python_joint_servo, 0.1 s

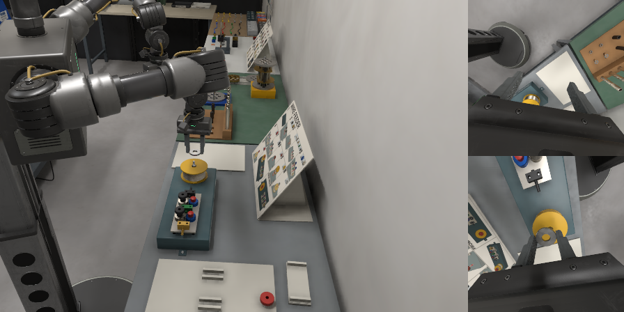R joints 96 -4 -109 93 -70 5 -59, 463 16 1032, 0 0 -100, -91 41 0, 39. L joints 124 43 -126 134 -65 10 -75, 399 295 1137, 0 0 -100, 95 32 0, 90. Torso joints 879. Camera 211 -1031 1705, 30 78 -54, 94 -33 4
right.servo_j([1.676, -0.065, -1.907, 1.626, -1.225, 0.088, -1.028])
right.gripper.move(0.039)
left.servo_j([2.163, 0.748, -2.200, 2.344, -1.137, 0.169, -1.314])
left.gripper.move(0.090)
torso.move(0.879)

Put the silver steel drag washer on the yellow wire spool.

right.servo_j([1.646, -0.108, -1.922, 1.568, -1.211, 0.075, -1.040])
right.gripper.move(0.035)
left.servo_j([2.162, 0.748, -2.200, 2.343, -1.136, 0.169, -1.314])
